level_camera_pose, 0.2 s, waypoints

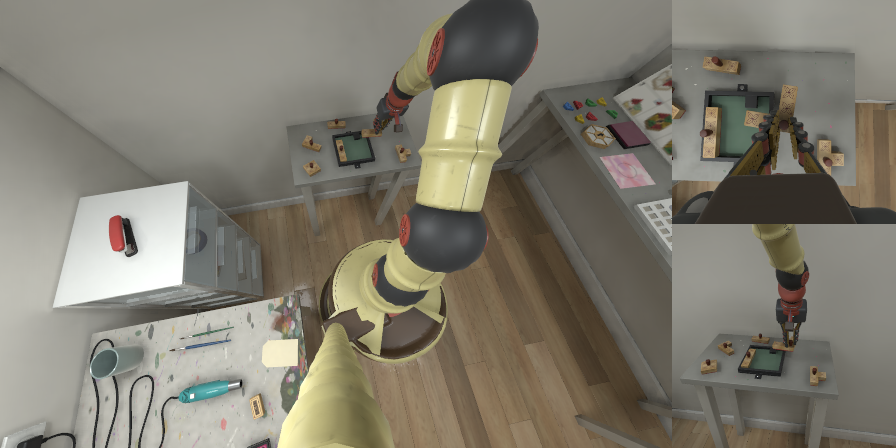R 180 711 698, -8 93 35, 97 -1 25, 15. Camera 818, 0 93 36, 100 0 0
R545678424492593535597499525015

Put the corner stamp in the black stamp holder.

R540678421499593536600500503000
